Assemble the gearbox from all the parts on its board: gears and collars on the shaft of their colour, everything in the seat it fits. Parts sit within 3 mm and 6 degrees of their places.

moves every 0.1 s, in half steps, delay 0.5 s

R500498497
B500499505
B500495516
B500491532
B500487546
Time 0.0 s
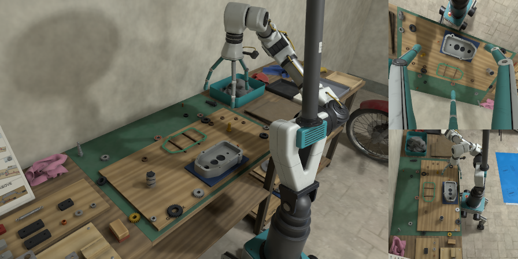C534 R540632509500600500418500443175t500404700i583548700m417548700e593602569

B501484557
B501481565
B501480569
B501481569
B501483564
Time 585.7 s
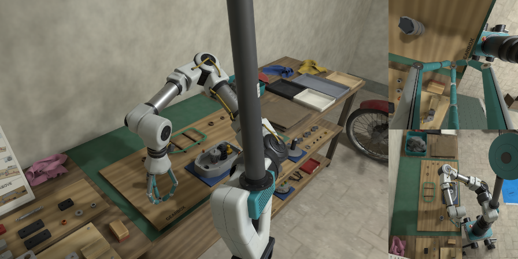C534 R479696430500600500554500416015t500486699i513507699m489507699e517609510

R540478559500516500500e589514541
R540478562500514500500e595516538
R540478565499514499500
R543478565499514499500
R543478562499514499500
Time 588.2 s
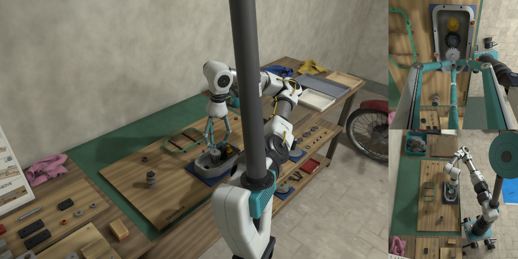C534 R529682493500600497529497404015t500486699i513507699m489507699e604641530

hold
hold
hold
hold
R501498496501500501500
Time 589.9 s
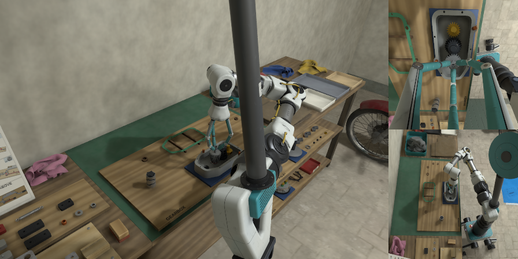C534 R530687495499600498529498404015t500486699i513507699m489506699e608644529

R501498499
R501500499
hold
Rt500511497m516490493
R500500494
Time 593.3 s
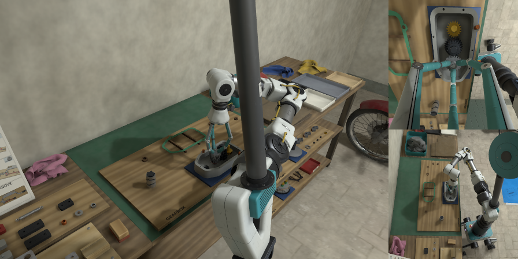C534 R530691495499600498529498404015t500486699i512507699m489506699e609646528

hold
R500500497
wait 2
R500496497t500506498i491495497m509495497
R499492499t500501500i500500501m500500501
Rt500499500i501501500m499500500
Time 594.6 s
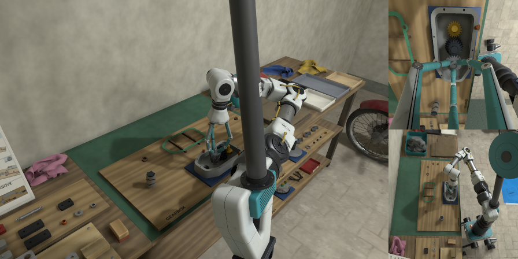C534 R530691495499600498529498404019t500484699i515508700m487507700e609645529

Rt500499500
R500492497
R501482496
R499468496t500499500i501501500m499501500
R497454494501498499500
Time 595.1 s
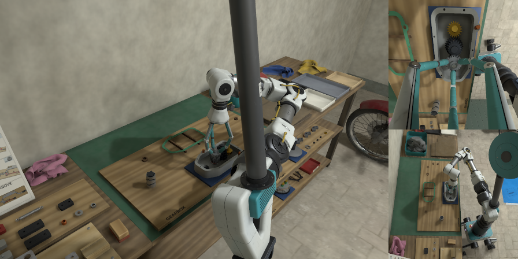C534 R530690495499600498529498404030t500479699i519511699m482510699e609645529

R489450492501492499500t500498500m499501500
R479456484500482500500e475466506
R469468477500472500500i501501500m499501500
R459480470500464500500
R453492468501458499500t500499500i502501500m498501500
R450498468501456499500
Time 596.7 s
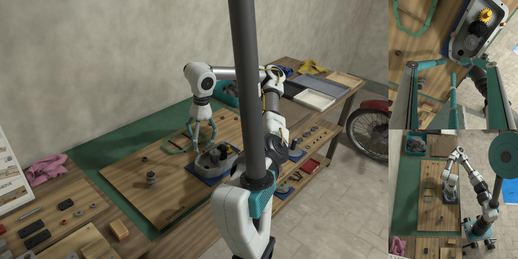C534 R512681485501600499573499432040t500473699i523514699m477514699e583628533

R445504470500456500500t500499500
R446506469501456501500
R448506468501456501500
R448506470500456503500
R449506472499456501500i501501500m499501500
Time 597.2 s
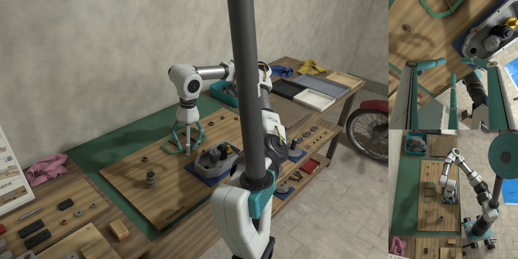C534 R500681479501600500591499460043t500472699i524514699m476514699e569623533

R449504472500456500500
R449504472500456500500e448498487
R448502470501456501500
R449504469500456503500t500499500
R449506469500456503500
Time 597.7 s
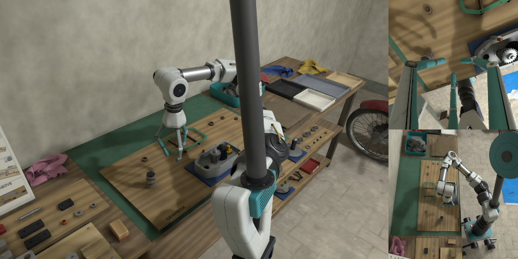C534 R490682474501600500599499488044t500471699i525514699m476514699e555621531

R453516470500460500500
R458526475500466500500
R467534482500476500500
R477536486499482501500
R484532490499488501500
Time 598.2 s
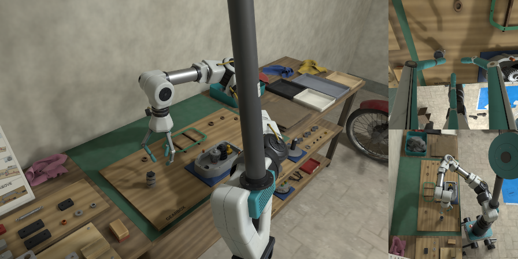C534 R478684468501600500598499521046t500471699i525515699m475515699e542620528

R490524493501492501500
R494514494501496501500
R497508494
R499504496500498500500
R500502497
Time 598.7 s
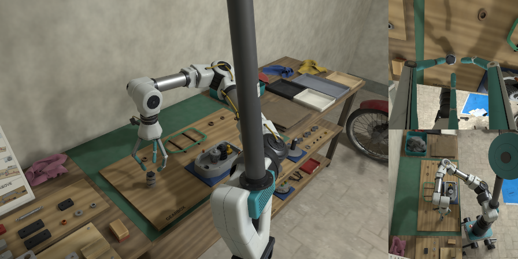C534 R469689463501600500589499546046t500470699i525515699m475515699e532623525

hold
hold
R501500496
R501502496
R501508496
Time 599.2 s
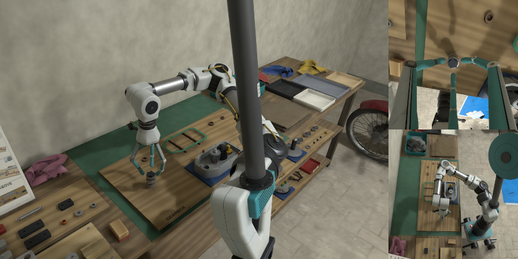C534 R467693462500600500587500549046t500470699i525515699m475515699e530625525

R500512497501500501500
R500514497
R500514497
R500514497
R500516497
R500516497
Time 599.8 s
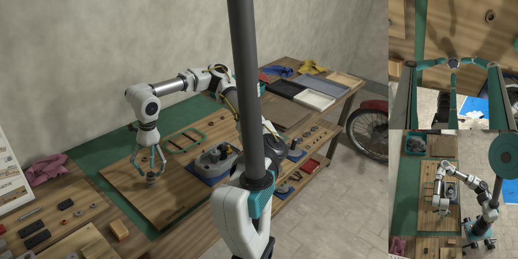C534 R467694462500600500587500549046t500470699i525515699m475515699e530625525

R501516496e503504503
R501512496
R503506494
hold
hold
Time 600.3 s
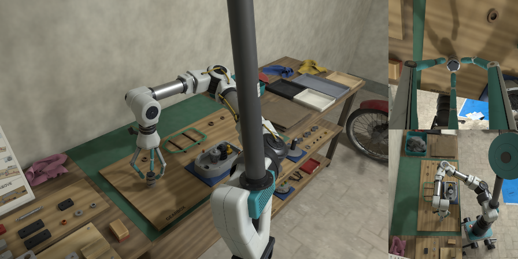C534 R467698462500600500587500549046t500470699i525515699m475515699e530627525

hold
Rt500502500i498499500m502499500
Rt500504500i496498500m504498500
Rt500504500i496498500m504498500
Rt500504500i496498500m504498500
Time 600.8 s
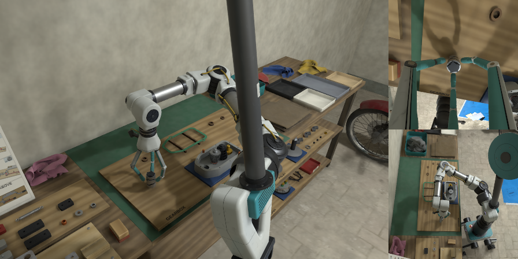C534 R468700462500600501587500550046t500470699i525515699m475515699e530627525

Rt500504500i496498500m504497500
Rt500504500i501500500m504497500
Rt500504500i501500500m504498500
Rt500504499i493495498m506497498
Rt500512496i482489494m516490494
Rt500516494i478487492m521487491
Rt500519493i476486491m524486490
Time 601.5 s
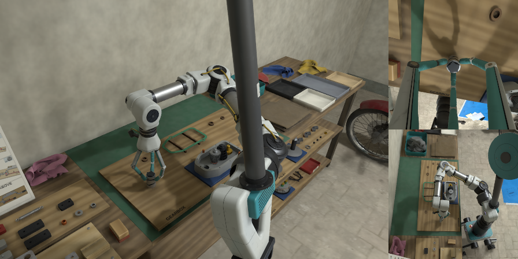C534 R468700462500600501587500549034t500476699i521513699m480512699e530627525

Rt500518494i476487491
Rt500517495
Ri476486491
hold
hold
hold
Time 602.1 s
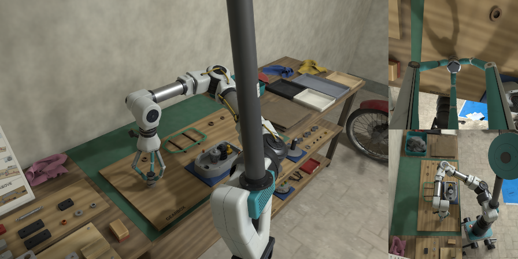C534 R468700462500600501587500549030t500479698i520511699m483510699e530627525

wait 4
R500496497
R500492497
R500488497i475487491m523485490
R500486497
R501484496
R501488499
R501490499t500519494i473484489m527484488
R501492499t500522492i470482487m530482486
R500492497t500525491i467481485m533480484
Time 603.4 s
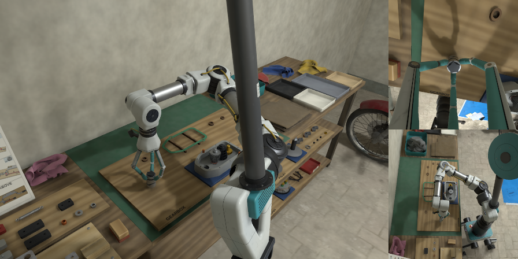C534 R467700462500600500587500549030t500480698i520512699m482510699e530627525

hold
hold
hold
R501490499
R503482500
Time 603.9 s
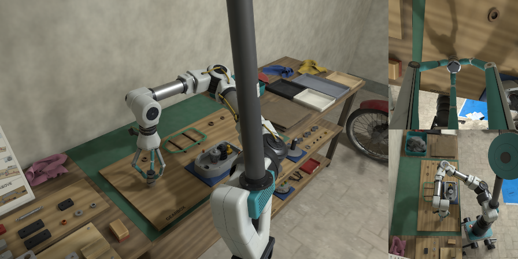C534 R468698462500600500587500549029t500480698i519512699m482510699e530626525

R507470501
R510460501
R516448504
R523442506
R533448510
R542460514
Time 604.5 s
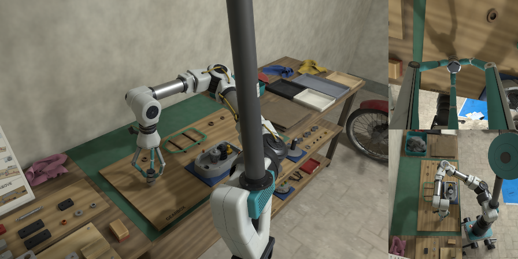C534 R467697462500600500587500549029t500480698i519512699m482510699e530626525

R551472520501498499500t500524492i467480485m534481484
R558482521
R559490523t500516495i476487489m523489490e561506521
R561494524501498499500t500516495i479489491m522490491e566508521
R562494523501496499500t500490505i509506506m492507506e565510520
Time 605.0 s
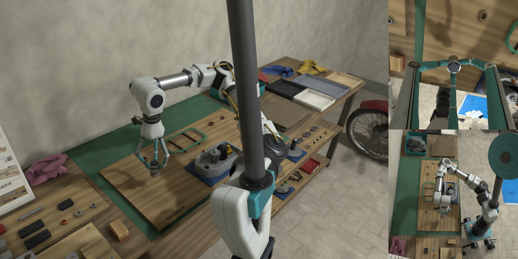C534 R472687464499600500587500550029t500480698i519512699m482510699e534622526

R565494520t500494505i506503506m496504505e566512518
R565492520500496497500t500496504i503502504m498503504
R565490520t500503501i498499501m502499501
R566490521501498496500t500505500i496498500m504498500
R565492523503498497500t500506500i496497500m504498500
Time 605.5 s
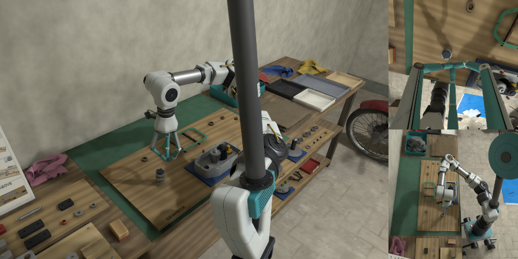C534 R484684469500600501586500551000t500494695i503502694m495501695e546622530

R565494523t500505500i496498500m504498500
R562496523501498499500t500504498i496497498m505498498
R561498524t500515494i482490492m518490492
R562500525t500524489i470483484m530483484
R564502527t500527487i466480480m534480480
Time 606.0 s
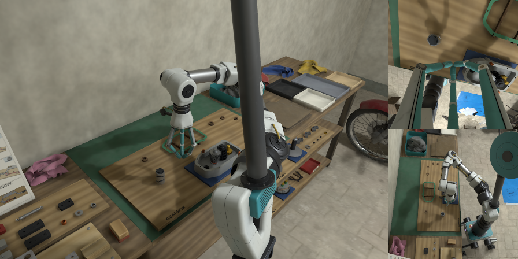C534 R498683474501600501585498553001t500492700i506504700m494503699e560625533

R564502524
R555506521
R541510516
R527514510
R514514506
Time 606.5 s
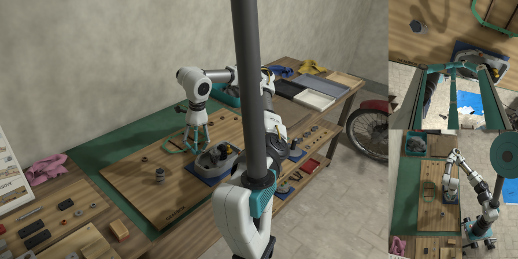C534 R511683480501600502584498554000t500496698i504503699m496503699e575629535

R508512503
R504508501
R501504499
R500502497
hold
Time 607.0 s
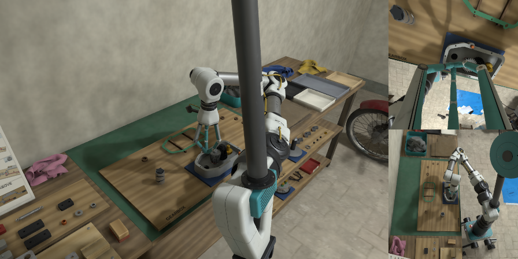C534 R521685484501600502584498554000t500497698i504503699m496503699e588635534

hold
hold
R493496493t500522490i470482483m530482483
R484496490t500519492i474484486m527484486
R470494484499500501500t500513495i481488490m519488490
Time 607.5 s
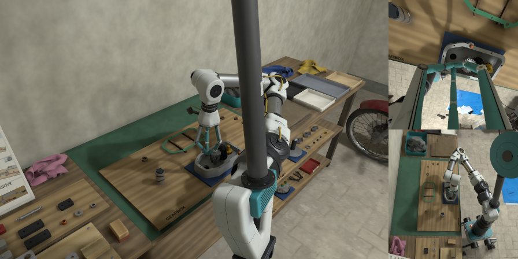C534 R522687485502600502584497553000t500497698i504503699m496503699e590637534

R456490479t500503498i493495496m507495496e462482504
R443486472t500491501i507503500m493503500e443470503
R432484466499500501500t500496501i503502500m497502500
R425486465t500493502i507504501m493504501
R422488465497500503500t500497500i504502500m496502500
R419496465t500492500i507504500m492504500
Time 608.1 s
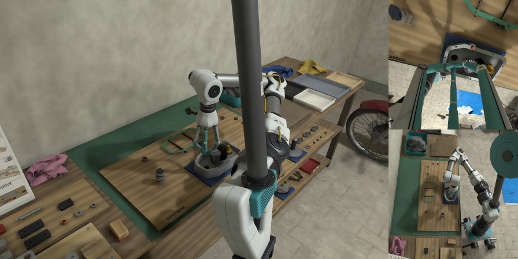C534 R519687484502600502584498554000t500496698i504503699m496503699e587636534

R419502465t500498500i501501500m498501500
R418506466t500495500i505503500m495503500
R419510468i503502500m498502500e424484486
R419512468t500492500i507504500m493504500
R421514469t500498500i502501500m498501500
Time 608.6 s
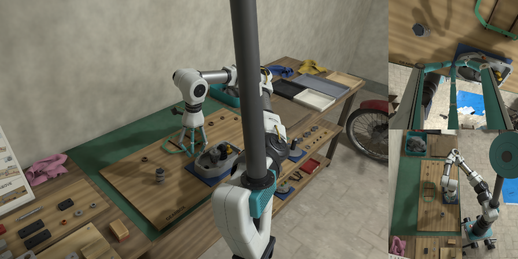C534 R505684478501600501584499554012t500487700i511506699m489506700e570628534

R433518470t500494500i505503500m495503500
R449522475t500493500i507504500m494504500
R467524482
R480524489i503502500
R490522493
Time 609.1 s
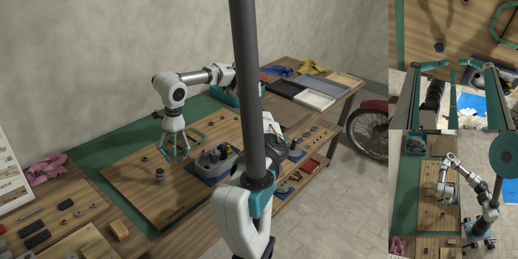C534 R489686472501600500584499554026t500480699i517510699m483510699e552624532

R494516494
R499510496
hold
R500502497
hold
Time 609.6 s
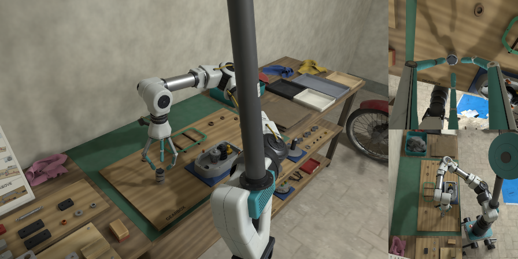C534 R477691467501600500584499554046t500470700i526515699m475515700e540625529

R500498497
hold
hold
R500500497
R499504496
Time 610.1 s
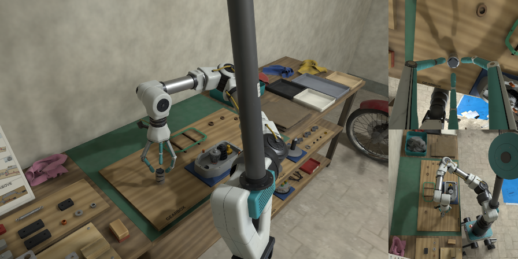C534 R476693467500600500584500554047t500470700i526515699m474515700e540626529

R499508499501500501500
R499510499
R500512500
R501514499
R501516499
R500516497
R499516499
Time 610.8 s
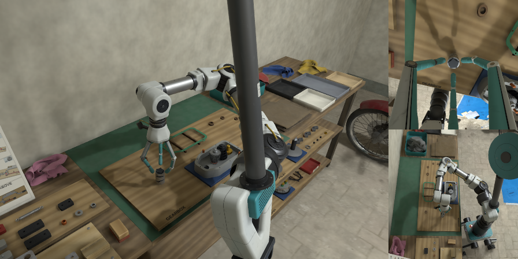C534 R476694467500600500584500554047t500470700i526515699m474515700e539626529

R499516499
R500516497
R500514497
R500512497
R500508497
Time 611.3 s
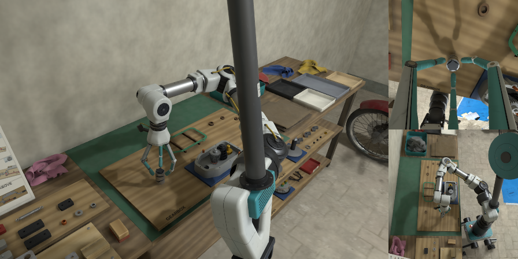C534 R476697467500600500584500554047t500470700i526515699m474515700e539628530

hold
hold
hold
R504498496
hold
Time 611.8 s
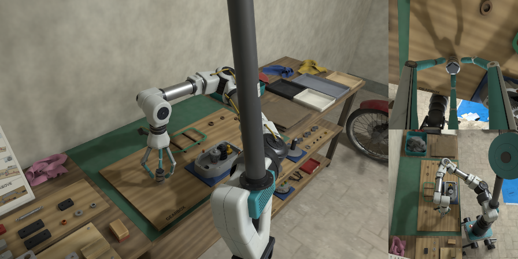C534 R475701467500600500584500554047t500470700i526515699m474515700e539630530

R503496494
R501496496
Rt500503500i498499500m502498500
Rt500505500i496498500m504497500
Rt500505500i496498500m504497500
Rt500505500i496498500m504498500
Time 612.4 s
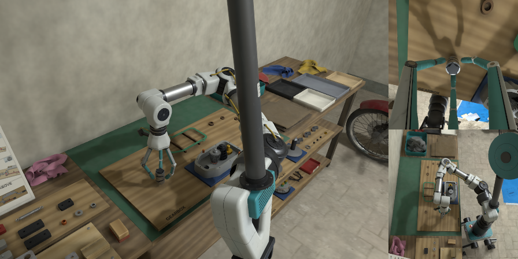C534 R476702467500600500584500554047t500470700i526515699m474515700e539630530

Rt500505500i496497500m504498500
Rt500501500i496497500m504498500
Ri500499500m501500500
Rt500509497i491495497m509495497
Rt500518494i481490493m519489493
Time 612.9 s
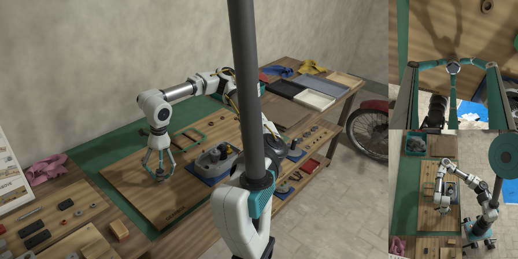C534 R476702467500600500584500554037t500475700i522513699m478512699e539630530

Rt500523492i474485489m526485489
Rm525484489
Rt500520494i475484490
hold
hold
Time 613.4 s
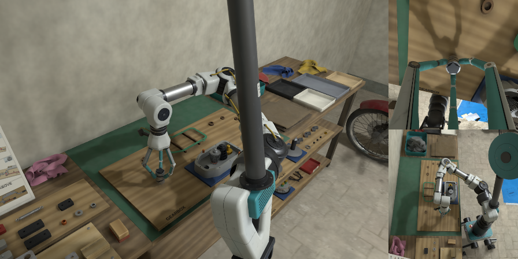C534 R476702467500600500584500554031t500478699i519511699m481511699e539630530

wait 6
R500496497
R500494497
R500490497
R501486496
R501484496
R501484496m525483489
hold
R500488497
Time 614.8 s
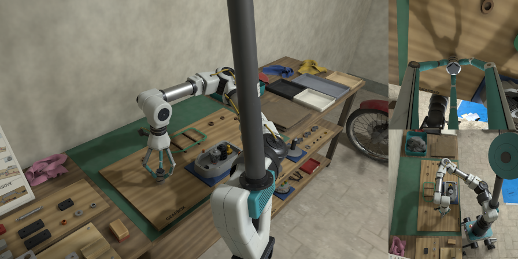C534 R476702467500600500584500554030t500479698i518511699m482511699e539630530

Re504492499
hold
hold
hold
R501496499
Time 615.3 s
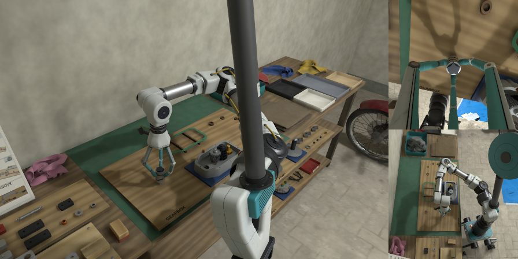C534 R476700467500600500584500554030t500479699i518511699m482511699e539629530

hold
R504494499
R507492499
R513490499503498500500
R520486500
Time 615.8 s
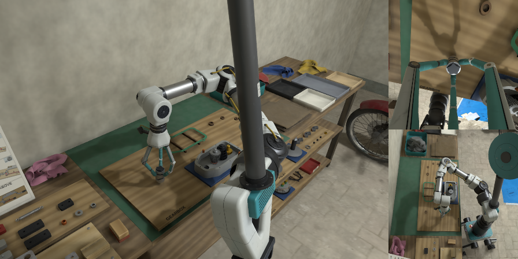C534 R476699467500600500584500554030t500479699i518511699m482511699e539628529

R528482500
R537478500
R542476500
R544476501m525482489
R547478501500500497500
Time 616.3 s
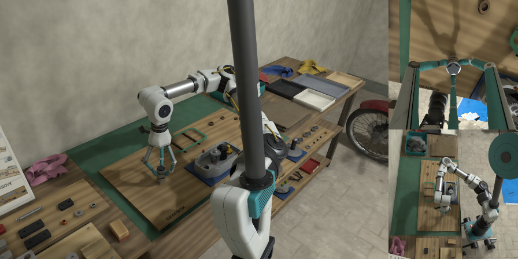C534 R477699467500600501584500554030t500479699i518511699m482511699e540628530

R547476504
R545476503
R542476503
R544480501
R544480501
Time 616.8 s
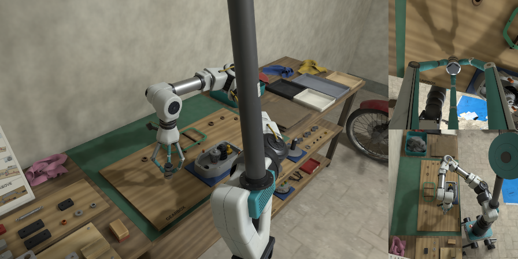C534 R485695468499600501584500554030t500479699i518511699m482510699e546627531

R547480501501500499500
R545478503
R545480506
R545480511500500497500e555504507
R545482514
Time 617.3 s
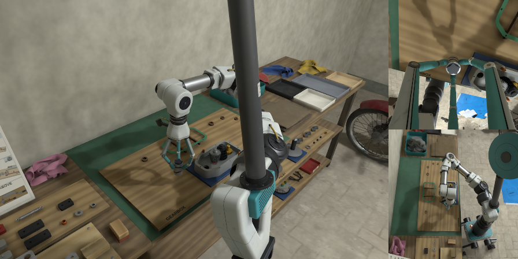C534 R495691469500600501584499554030t500479699i518511699m481510699e554627533

R542484517
R540488520t500520495i477484490
R538490524
R535492527
R535494530
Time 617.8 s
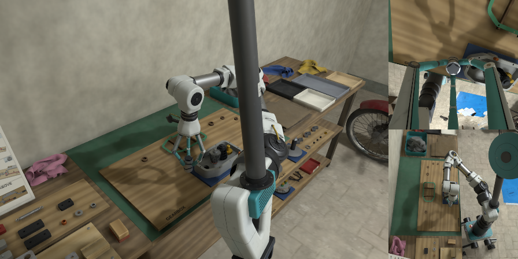C534 R504687471501600501584498554030t500479699i518511699m481510699e563627534

R534498528
R535500530
R533502527
R528502523
R523504517
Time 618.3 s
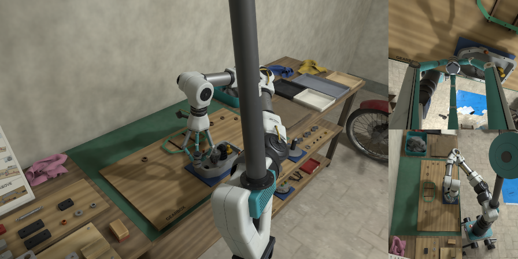C534 R512686476501600501584498554030t500478700i518511699m482510699e574630535

R517504514
R511502508
R508500506
R506500500
R504498499
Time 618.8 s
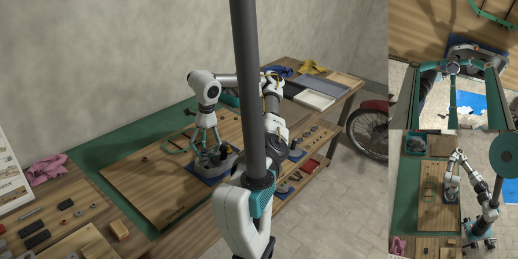C534 R519687483502600501584498554030t500478700i518510699m482510699e586635534

R501498499
hold
hold
hold
R503498497501500501500
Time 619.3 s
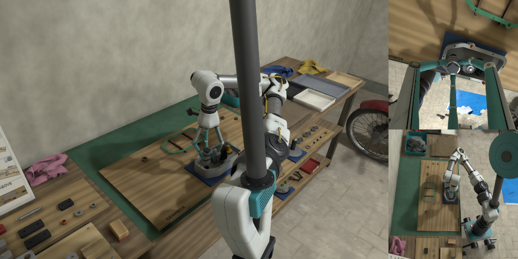C534 R522688485502600501584498554030t500478700i518510699m482510699e590637534

R501502499500500503500
R503506500497500506500
R503508500
R503510500497500506500
R501512499
R500514497
R500514494
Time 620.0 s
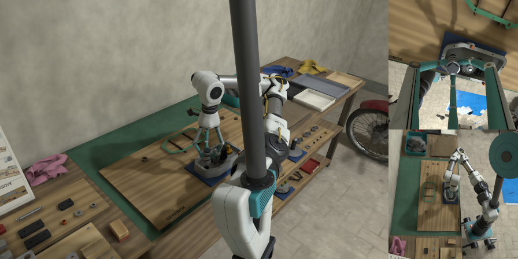C534 R522689485501600502584498554030t500478700i518510699m482510699e591638534

R500510494
R501506496
R501502496
hold
hold
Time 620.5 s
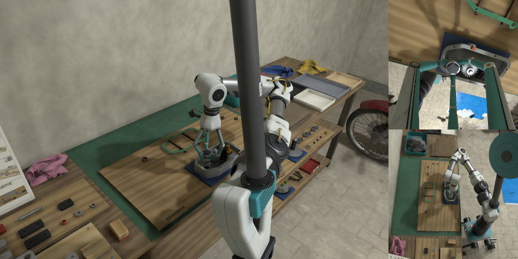C534 R522692486498600500584502554030t500478700i518510699m482510699e595641533

hold
R500496497t500521493i477484490
R501498499
R501500499
R500502497
